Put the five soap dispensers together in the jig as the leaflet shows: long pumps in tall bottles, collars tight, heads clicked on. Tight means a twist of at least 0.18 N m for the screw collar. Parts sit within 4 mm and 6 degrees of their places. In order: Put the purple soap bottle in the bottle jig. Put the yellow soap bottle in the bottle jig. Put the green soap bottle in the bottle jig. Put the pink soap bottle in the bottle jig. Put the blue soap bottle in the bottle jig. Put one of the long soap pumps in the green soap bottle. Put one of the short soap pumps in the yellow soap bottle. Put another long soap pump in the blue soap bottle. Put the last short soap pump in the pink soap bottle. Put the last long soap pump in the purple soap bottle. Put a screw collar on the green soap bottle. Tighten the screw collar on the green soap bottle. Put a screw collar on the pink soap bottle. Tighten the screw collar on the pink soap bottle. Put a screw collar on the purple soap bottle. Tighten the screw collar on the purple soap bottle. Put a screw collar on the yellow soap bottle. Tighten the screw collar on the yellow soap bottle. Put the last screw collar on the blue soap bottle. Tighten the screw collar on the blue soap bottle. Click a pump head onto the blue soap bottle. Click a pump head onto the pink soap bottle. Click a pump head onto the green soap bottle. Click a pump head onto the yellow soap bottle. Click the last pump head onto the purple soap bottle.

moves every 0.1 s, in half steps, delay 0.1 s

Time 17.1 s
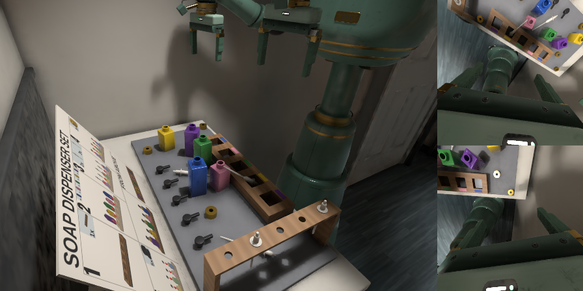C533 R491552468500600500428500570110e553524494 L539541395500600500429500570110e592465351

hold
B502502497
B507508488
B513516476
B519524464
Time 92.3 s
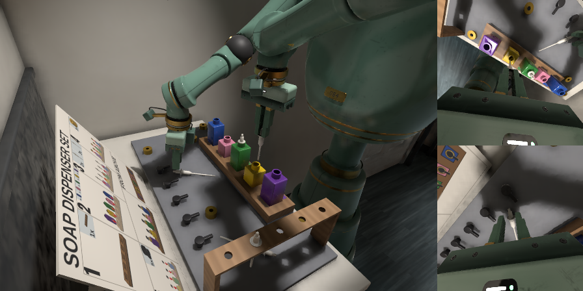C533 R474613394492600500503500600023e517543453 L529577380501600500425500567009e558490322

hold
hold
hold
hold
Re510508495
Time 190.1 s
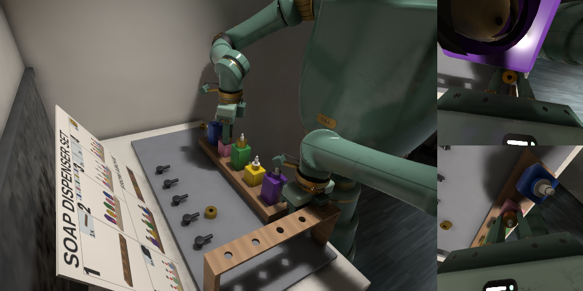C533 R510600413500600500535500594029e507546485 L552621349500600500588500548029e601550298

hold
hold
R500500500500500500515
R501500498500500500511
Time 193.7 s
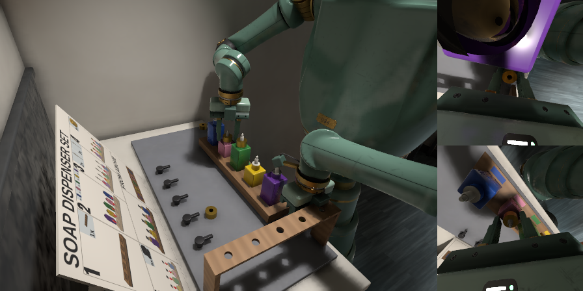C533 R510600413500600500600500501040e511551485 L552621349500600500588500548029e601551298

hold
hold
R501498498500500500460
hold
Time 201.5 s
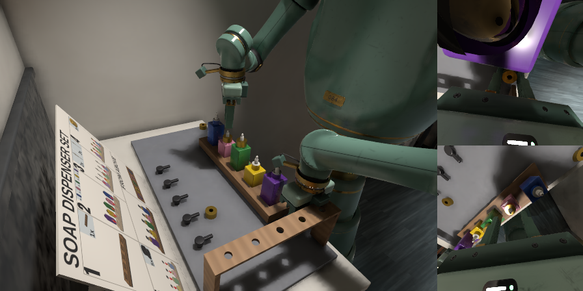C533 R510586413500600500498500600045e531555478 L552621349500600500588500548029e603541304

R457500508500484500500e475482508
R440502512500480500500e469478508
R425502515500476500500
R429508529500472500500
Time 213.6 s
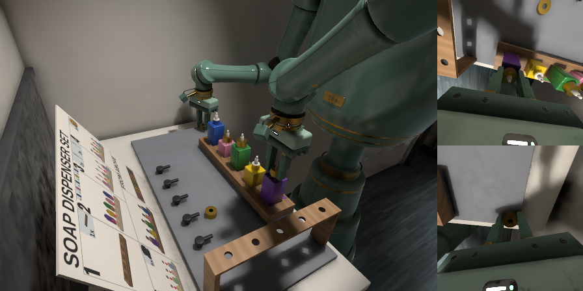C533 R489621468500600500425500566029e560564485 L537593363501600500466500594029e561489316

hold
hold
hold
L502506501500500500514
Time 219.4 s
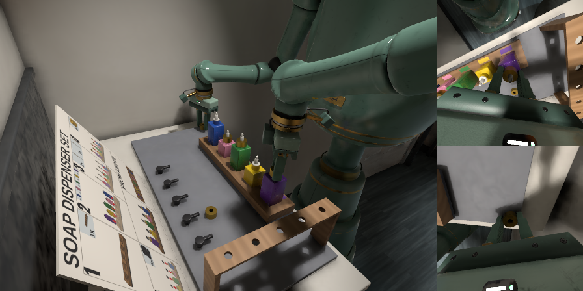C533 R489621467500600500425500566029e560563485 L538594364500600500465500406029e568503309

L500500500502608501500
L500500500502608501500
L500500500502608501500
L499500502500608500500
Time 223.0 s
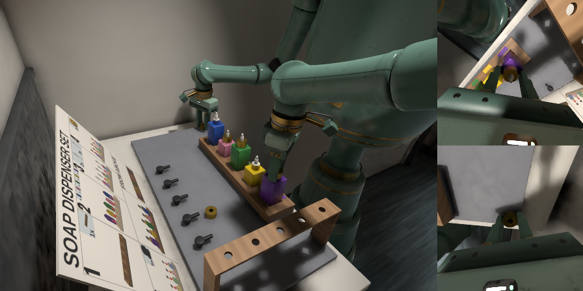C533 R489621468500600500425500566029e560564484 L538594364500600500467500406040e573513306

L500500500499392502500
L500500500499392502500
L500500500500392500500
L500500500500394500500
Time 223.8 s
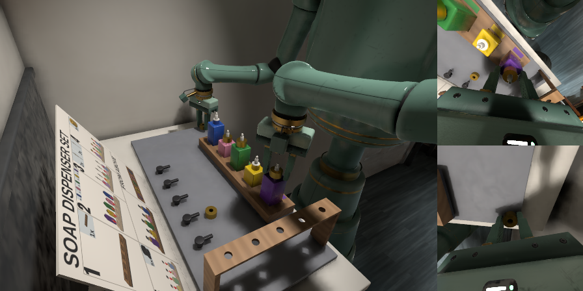C533 R489621467500600500425500567029e560563484 L537594364500600500594500467040e580525306

L502500501500400500500e496494499
L500500500500436500500
L500498500500474500500
hold
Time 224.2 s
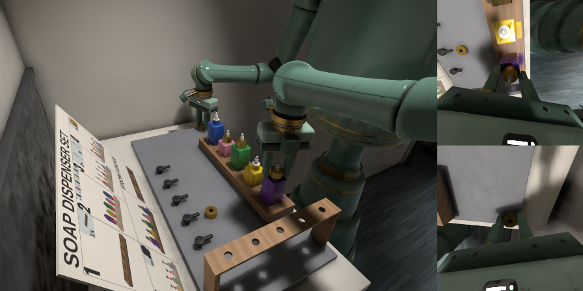C533 R489621468500600500425500566029e560564484 L537594364500600500599500515040e579524306

hold
L501500498500502500460
hold
L502500501
hold
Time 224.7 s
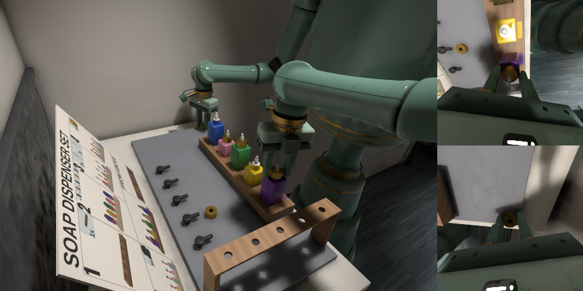C533 R489621468500600500425500566029e560564484 L537594364500600500599500515040e579524306

hold
hold
hold
hold
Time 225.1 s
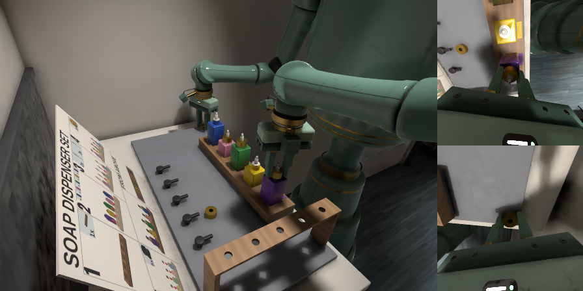C533 R489621468500600500425500566029e560564484 L537594364500600500599500515029e579524306

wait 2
L500500500500542500500
L500500500500584500500
L500500500500604500500
L500500500500606500500
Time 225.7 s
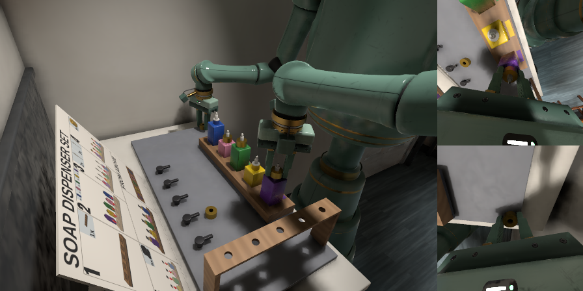C533 R489621468500600500425500566029e560564484 L538594364500600500594500466029e577520306

L499500502500604500500e477458502
L499500502500604500500
L500500500502604501500
L500500500502604501500
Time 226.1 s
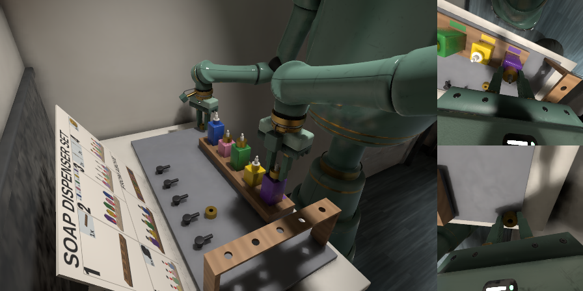C533 R489621467500600500425500566029e560563484 L538594364500600500545500411029e572512307

L499500502502604501500
L499500502500606500500
L499500502502606501500
L499500502502606501500
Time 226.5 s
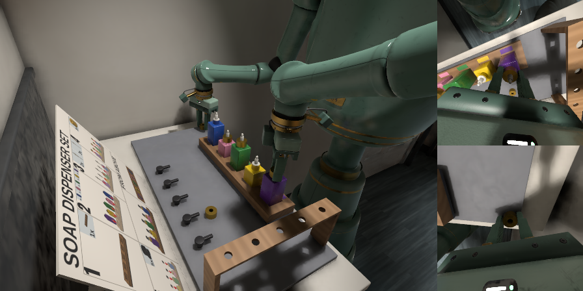C533 R489621468500600500425500566029e560563484 L538595364500600500471500404029e569505308

L499500502502604501500
L499500502502604501500
L500500503502606501500
L500500503500598500500
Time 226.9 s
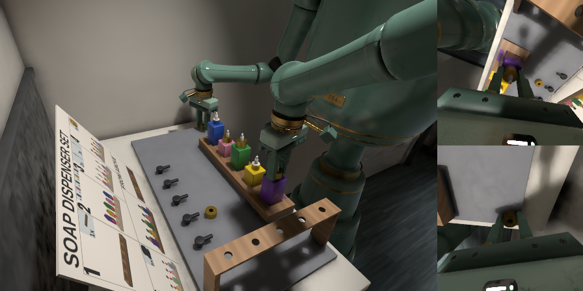C533 R489621467500600500425500566029e560563484 L538595364500600500413500450029e566499311

L502500501500564500500
L500500500500528500500
hold
hold
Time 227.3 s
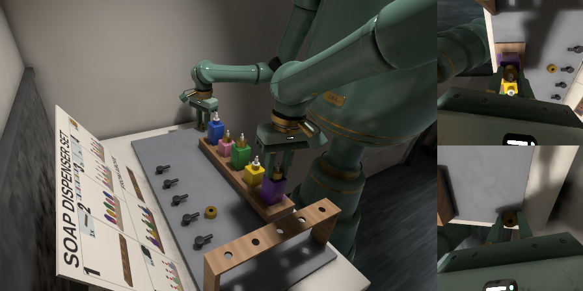C533 R489621468500600500425500566029e560563484 L538595364500600500403500476029e564497312

L500500500500502500516
hold
hold
hold
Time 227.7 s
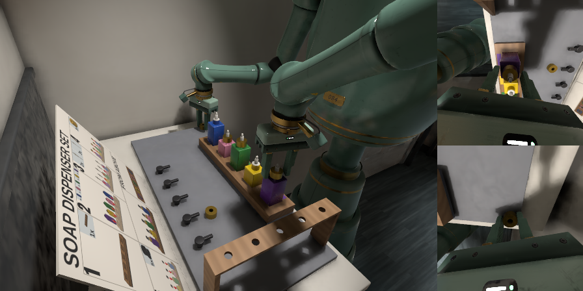C533 R489621468500600500425500566029e560563484 L538595364500600500403500477045e564497312

L501498498
L501492498500498500500
L501486498500494500500
L502474501500490500500
L502464501500488500500
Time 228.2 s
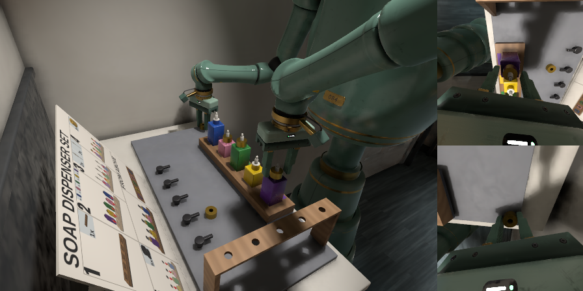C533 R489621468500600500425500566029e560563484 L538592364500600500404500473045e565495311

L499458502500484500500
L498460499500484500500
L498474499500490500500
hold
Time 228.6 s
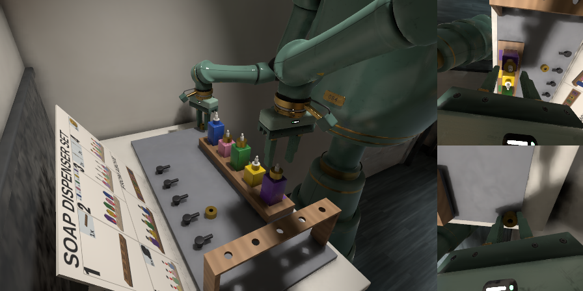C533 R489621468500600500425500566029e560563484 L538584364499600500407500464045e566490309

L502498501
hold
L500498500
L496500499500496500500
L488500498500492500500
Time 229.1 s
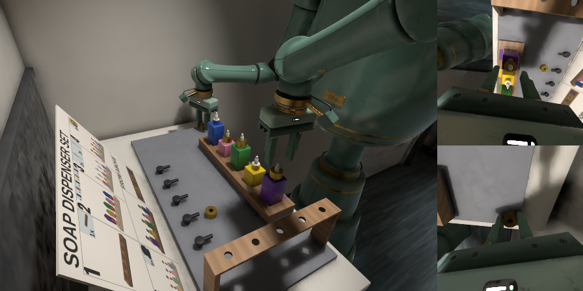C533 R489621468500600500425500566029e560563484 L538584364500600500407500463045e566490309

L481498497500486500500
L473498495500478500500
L464498493500472500500
L457498492500468500500
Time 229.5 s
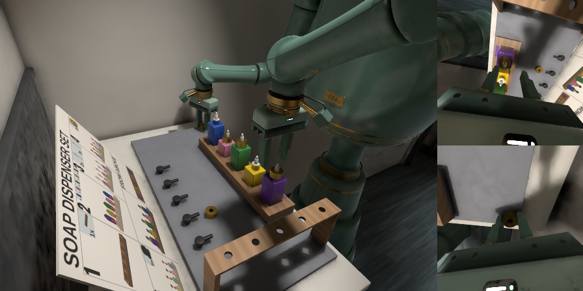C533 R489621468500600500425500566029e560563484 L532584363500600500414500450045e565492310

L455500491500466500500
L454500490500466500500
L452506491500466500500
L455516491500466500500
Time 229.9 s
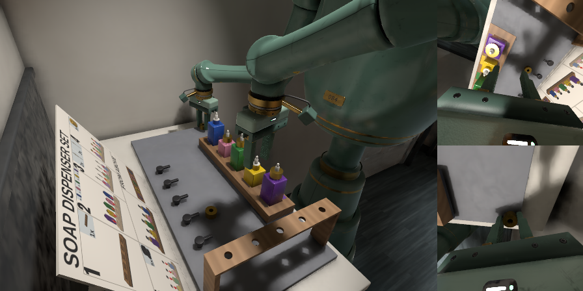C533 R489621468500600500425500566029e560563484 L522584361501600500429501430045e564494313

L457528492499466502500
L457536492499466502500
L460540492499466502500
L460542492500466503500
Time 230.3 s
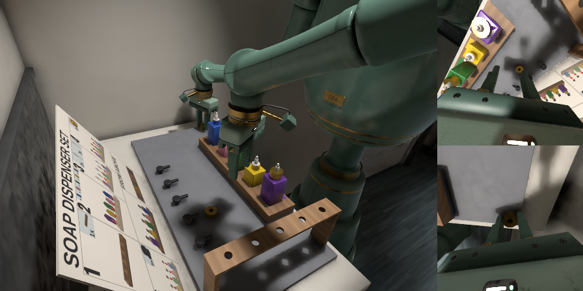C533 R489621468500600500425500566029e560563484 L513591359501600500449500414045e561501318

L458542491500466503500
L458542491499466502500
L462540492499468502500
L467540493500472503500
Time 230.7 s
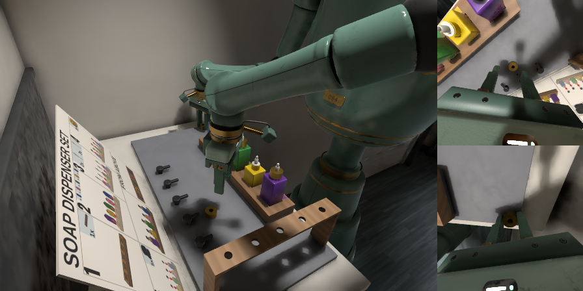C533 R489621468500600500425500566029e560563484 L504600358501600500471500404045e559510326

L474542494500482503500
L483544496499490502500
L490538497
L494526500
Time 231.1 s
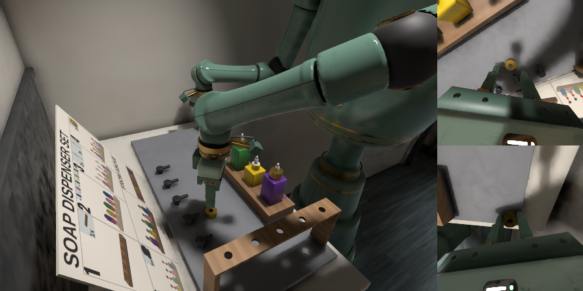C533 R489621468500600500425500566029e560563484 L500609357500600500480500402045e559518334

L497514500
hold
hold
hold
L501508498
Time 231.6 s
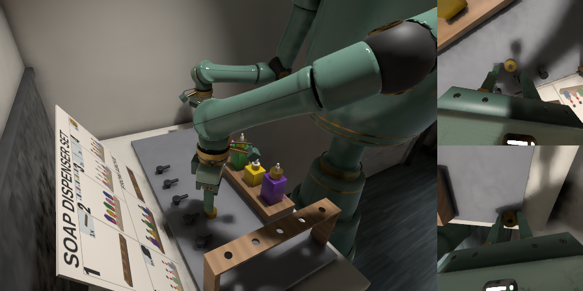C533 R489621468500600500425500566029e560563484 L500611357500600500480500402045e559519336

L501516498
L501524498
L500530500
L502532501
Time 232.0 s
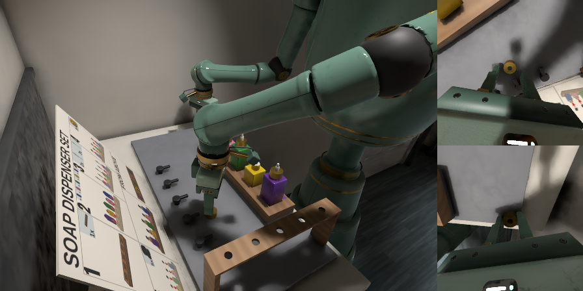C533 R489621468500600500425500566029e560563484 L500615356500600500480500402045e560523340

L501528498
L501522498500500500500
L500518500
L499510502
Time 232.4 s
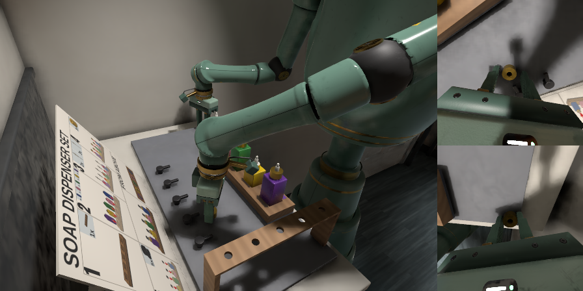C533 R489621468500600500425500566029e560563484 L500620356500600500480500402045e561527346

hold
hold
L501500498500500500460
L501500498500500500460
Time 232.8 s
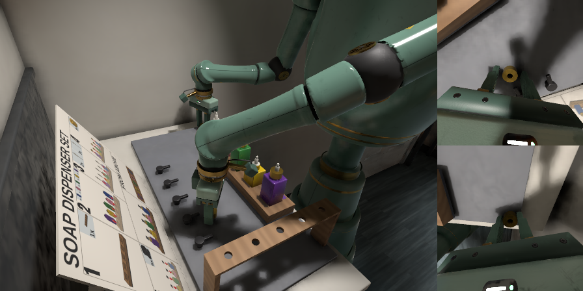C533 R489621468500600500425500566029e560563484 L500621356500600500480500402040e561528348

L500498500500500500471
hold
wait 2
L500492500
L500480500
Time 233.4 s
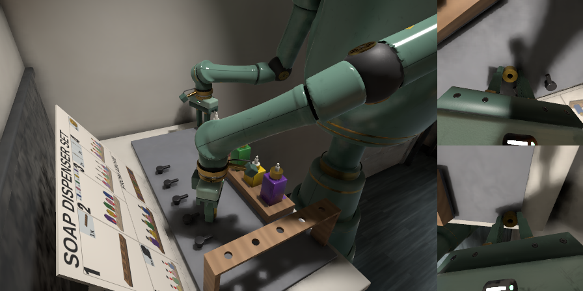C533 R489621468500600500425500566029e560563484 L500621356500600500480500402029e561527347

L501466498
L505454504
L515444513500496500500
L527440523501494498500
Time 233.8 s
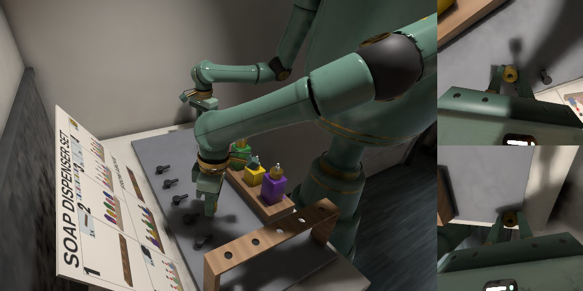C533 R489621468500600500425500566029e560563484 L500614357499600500480500402029e560519335

L537436531501492498500
L540434536501492498500
L540434539501492498500
L540438539501490498500
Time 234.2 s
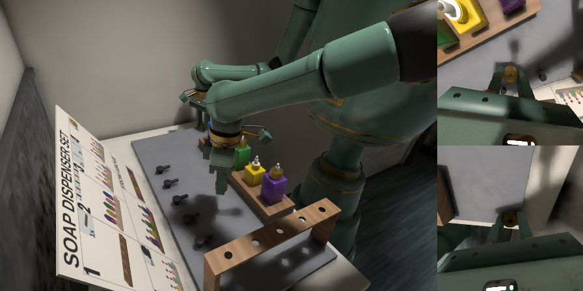C533 R489621468500600500425500566029e560563484 L508600363499600500486500401029e559508325

L548448543500490497500
L555462547500490497500
L556474548501490498500
L555484544500492500500
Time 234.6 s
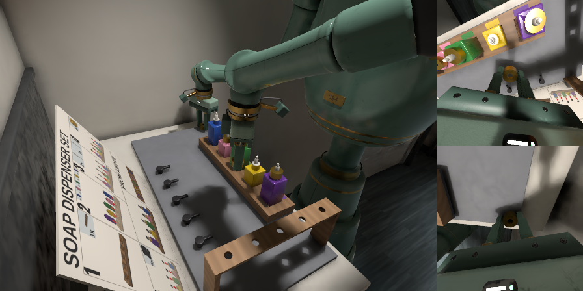C533 R489621468500600500425500566029e560563484 L518590372499600500493500400029e559502322

L546494536500494500500
L536504528500496497500
L527512520
L518514513500498500500
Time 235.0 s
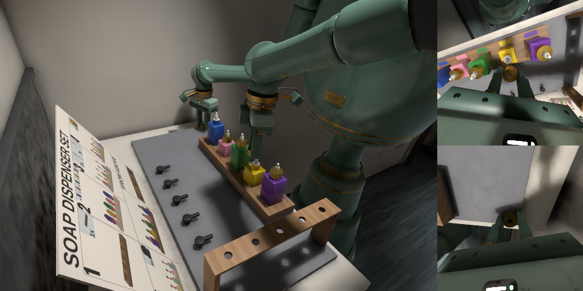C533 R489621468500600500425500566029e560563484 L526589379500600500497500400029e559502322

L510508506
hold
hold
hold
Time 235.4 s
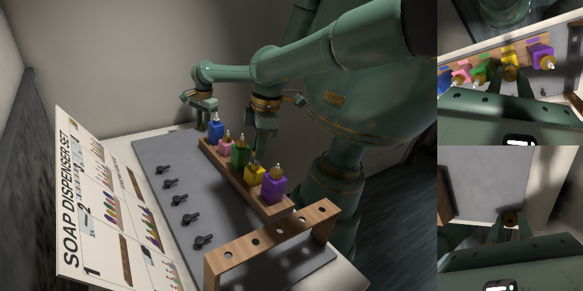C533 R489621468500600500425500566029e560563484 L529591380500600500498500400029e559504323

L500508500
L500516500
L500520500
L500520500
L502518501
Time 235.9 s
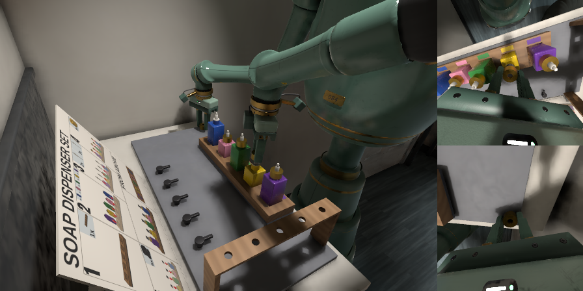C533 R489621468500600500425500566029e560563484 L528595380500600500498500400029e559506324

L502516501
L502512501
L500512500
L501510498
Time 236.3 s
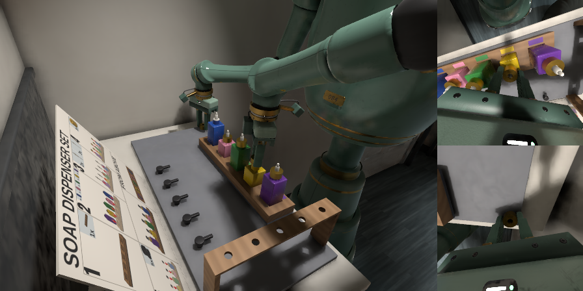C533 R489621468500600500425500566029e560563484 L529598381500600500498500400029e560508325

L501510498
L501512498
L501514498
L501516498
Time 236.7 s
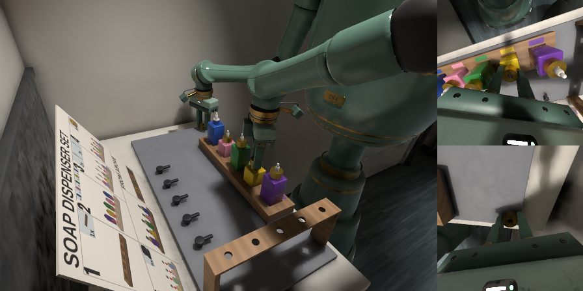C533 R489621468500600500425500566029e560563484 L529599381500600500498500400029e560509325

hold
hold
hold
hold
